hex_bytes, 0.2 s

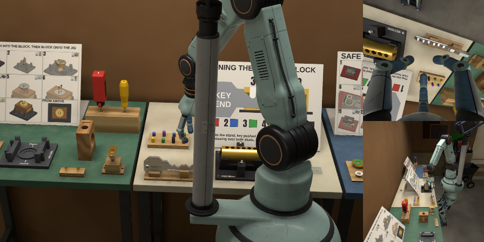R 45 1017 1558, 0 100 0, -96 0 29, 46, tips 0 -31 147, 27 15 146, -27 16 146. Base. Camera 1163, 0 53 85, 100 -1 0

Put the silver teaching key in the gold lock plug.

85D89580A8087F69DEAC5800800800800800800800800800800800800
